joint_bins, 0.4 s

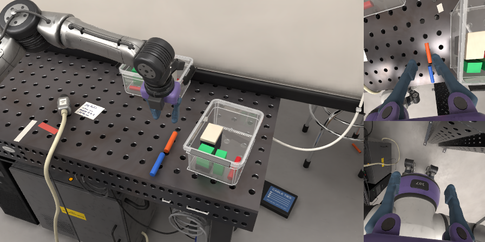R joints 121 10 -75 100 -56 102 -83, 308 9 1080, 0 0 -100, 0 -100 0, 100. L joints -28 121 23 83 103 -88 -81, 466 582 967, -1 26 -96, 100 4 0, 34. Torso joints 99. Camera 715 -10 1540, -24 69 -68, 95 33 0

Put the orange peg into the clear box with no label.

128 128 128 128 128 128 128 255 109 127 127 139 123 150 139 87 128
